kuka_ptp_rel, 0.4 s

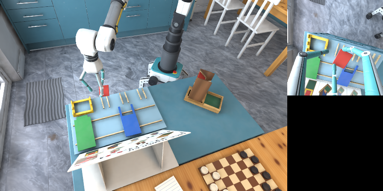R joints 72 133 -107 61 122 -68 -107, -219 -870 868, 1 -3 -100, 90 44 0, 62, tips 0 -32 199, 36 16 201, -38 18 202. Torso joints 298. Base. Camera 166 -1349 1572, -17 60 -78, 93 36 7

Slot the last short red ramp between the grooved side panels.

PTP_REL {A1 -0.33, A2 0.15, A3 0.27, A4 0.61, A5 -0.02, A6 0.12, A7 0.43}
GRIP(47.3)
